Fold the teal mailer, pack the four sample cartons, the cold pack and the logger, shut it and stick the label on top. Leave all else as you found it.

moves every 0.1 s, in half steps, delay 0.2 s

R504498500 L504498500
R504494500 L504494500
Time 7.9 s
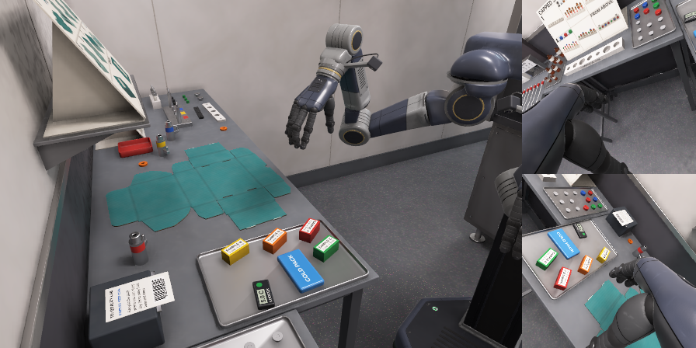C530 R532590447500600500429500430096t515488623i521606624m504606625r487607622l472604602e569605497 L603596362500600500571500571096t515512623i521394624m504394625r487393622l472396602e640611410

R502482500e500484500 L502482500e500484500
R502466500e502468500 L502468500e502468500
R504454500e500456500 L504456500e500456500
R504446500e496452500 L504448500e494450500
R504450498e496456498 L502452500e496454500
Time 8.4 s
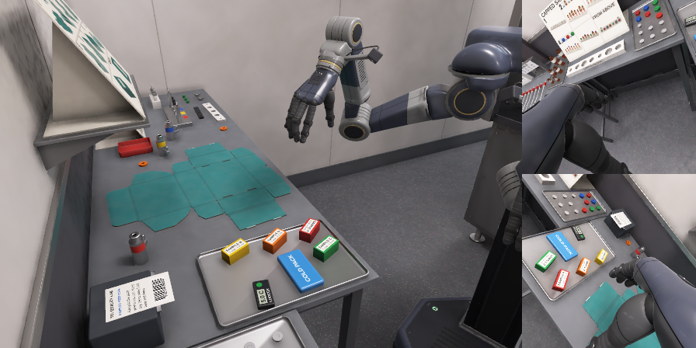C530 R532583447500600500429500430096t515488623i521606624m504606625r487607622l472604602e569599497 L603590362500600500571500571096t515512623i521394624m504394625r487393622l472396602e640605410

R504458498e500460498 L502458500e500458500
R502456500e500458500 L504456500e500458500
R502456500e500460500 L504458500e500460500
R504460500e500462500 L504460500e500462500
R504464500e502466500 L504464500e502464500
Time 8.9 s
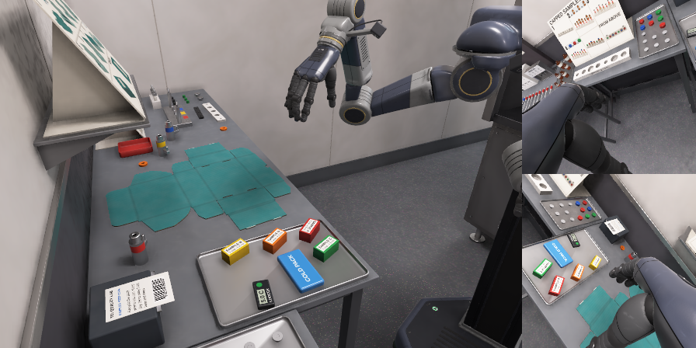C530 R531571447500600500429500430096t515488623i521606624m504606625r487607622l472604602e568586497 L603577362500600500571500571096t515512623i521394624m504394625r487393622l472396602e639592410

R504472500e508472501 L502474498e508472501
L502488498
hold
hold
hold
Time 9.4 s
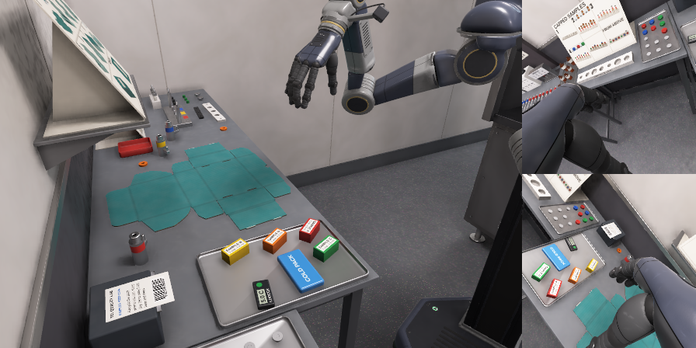C530 R532566447500600500429500430096t515488623i521606624m504606625r487607622l472604602e569581497 L603572362500600500571500571096t515512623i521394624m504394625r487393622l472396602e640587410

L504498500
R506500494 L506502496500502502500
R520518469496494504500e513510513 L512520479498514504500e509510511
R536538443494486506500e528516528 L517542461497526508500e515512519
R543546431494484506500e530514530 L520552453497532510500e515510517
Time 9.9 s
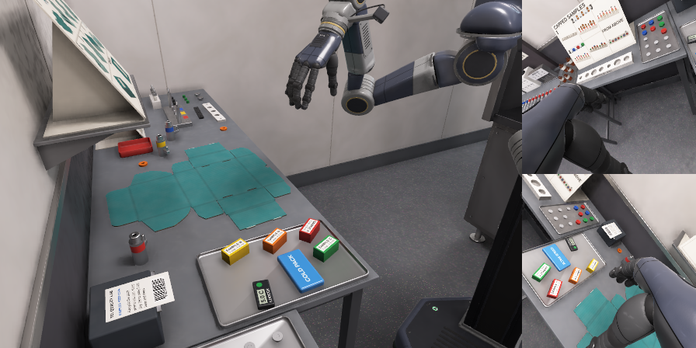C530 R533567444499600499430499428096t515488623i521606624m504606625r487607622l472604602e571582498 L603574360499600499574501567096t515512623i521394624m504394625r487393622l472396602e641588411

R544548427492484503500e528514524 L522552450497532510500e507506509
R544548427490484503500e522528504 L522552450495530510500e503512490
R544548429490484505500e517544483 L520550451495530510500e502522472
R544550429492484505500e516550473 L520550451495532508500e501524460
R542548429492484505500e516548469 L522552450497532508500e500522454
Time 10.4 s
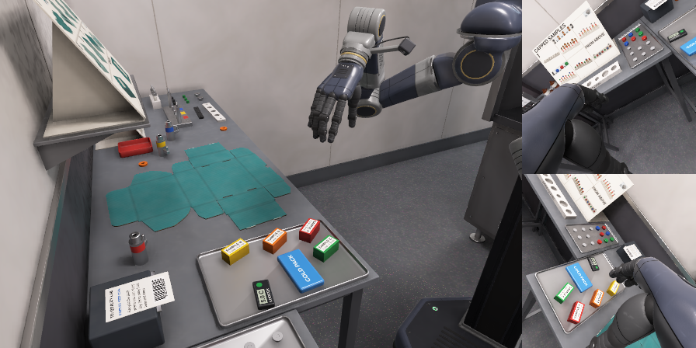C530 R544581424496600491442490419096t515488623i521606624m504606625r487607622l472604602e577588501 L608588346490599498590510542096t515512623i521394624m504394625r487393622l472396602e643591410

R544548429492482505500e519552463 L522552450497532510500e500520450
R544548429492484505500e523556458 L520550451497532510500e500518448
R544548429492484503500e525552458 L520552451497532510500e500518444
R541548431492484503500e527546464 L520552451497530510500e509524438
R541548431492484505500e529540468 L520552451497530510500e513526435
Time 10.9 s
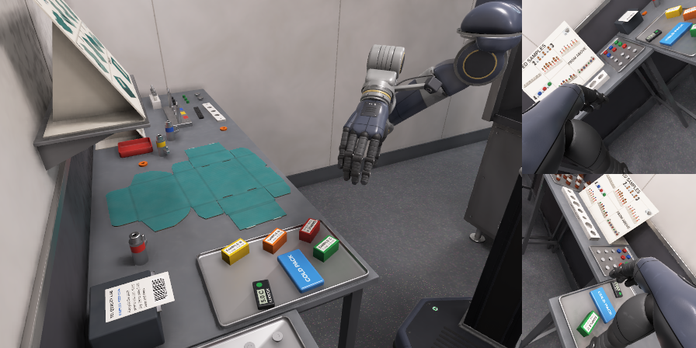C530 R555595404494598483456482412096t515488623i521606624m504606625r487607622l472604602e582602491 L612603332481598500598519511096t515512623i521394624m504394625r487393622l472396602e643597396

R543548431492484505500e530538470 L519548455497530508500e511516439
R541548431492484505500e530534470 L514528473498518506500
R541548431492484505500e530530470 L507508492
R541548431492484505500e526526472 L502498500
R539544437492486503500e522522474
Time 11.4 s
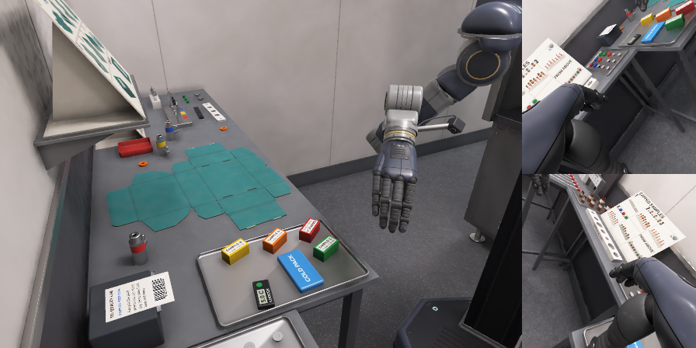C530 R566609384493596474472473408096t515488623i521606624m504606625r487607622l472604602e590612482 L616613323475597502596525491096t515512623i521394624m504394625r487393622l472396602e646601384

R525526462494492502500e513514485
R509508489
hold
hold
hold
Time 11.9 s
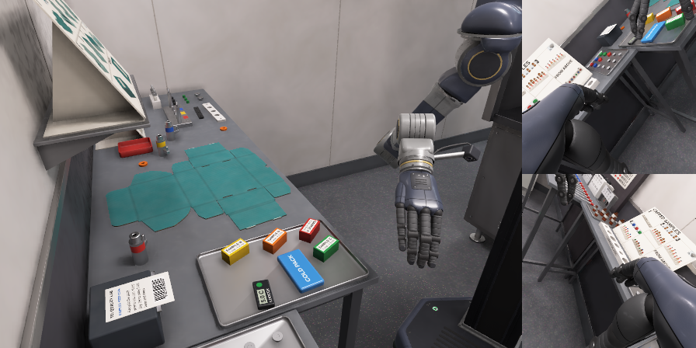C530 R571615375493595470478469407096t515488623i521606624m504606625r487607622l472604602e594615479 L615613323476597502597525492096t515512623i521394624m504394625r487393622l472396602e645601384

hold
R502498500
R502496500
hold
hold
hold
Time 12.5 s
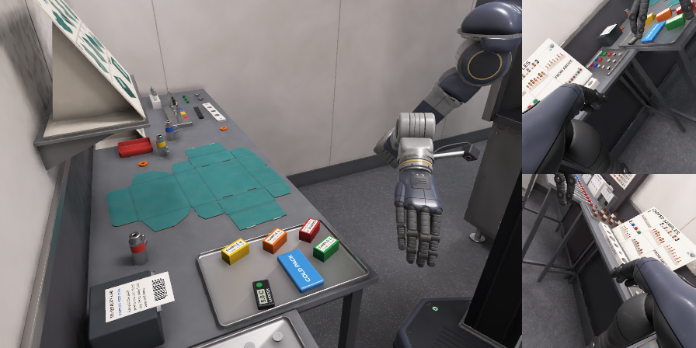C530 R571615375493595470478469407096t515488623i521606624m504606625r487607622l472604602e593615479 L615613323476597502597525492096t515512623i521394624m504394625r487393622l472396602e645601384

B500498500
B500494498
L502498502 B501487496
B501480494
R498500506 B502474492
B502468489
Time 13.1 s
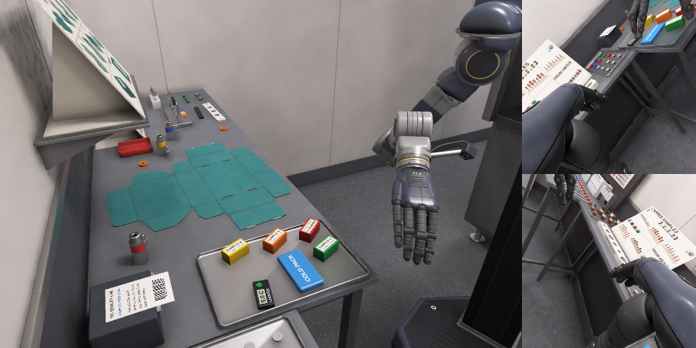C530 R568615378493595470478469407096t515488623i521606624m504606625r487607622l472604602e590615483 L612613326475597503596525491096t515512623i521394624m504394625r487393622l472396602e641601388

B502462488
B502456487
B503451485
B503447483
B503443482
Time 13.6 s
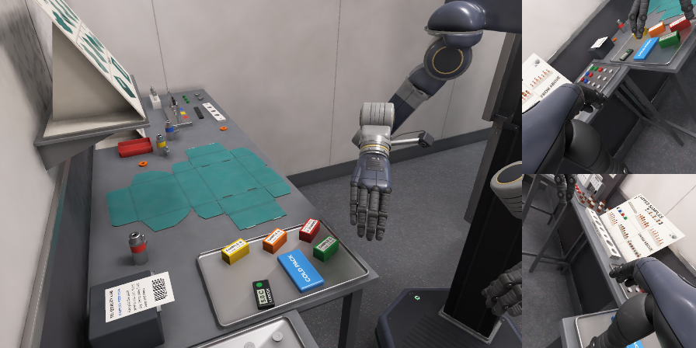C530 R550615397491595471473469409096t515488623i521606624m504606625r487607622l472604602e576615503 L592613343476597504596525487096t515512623i521394624m504394625r487393622l472396602e622601405

B503440481
B503437481
B503435480
B503434479
B503433479
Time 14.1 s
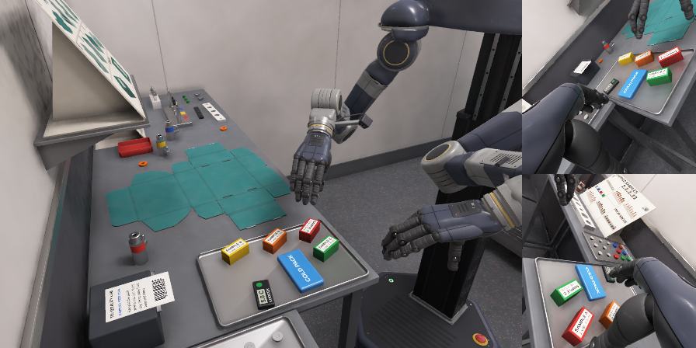C530 R523615430489595471467469411096t515488623i521606624m504606625r487607622l472604602e556615533 L561613373476597505595525480096t515512623i521394624m504394625r487393622l472396602e595601433

B503433480
B503434480
B503436480
B503438480
B503440481
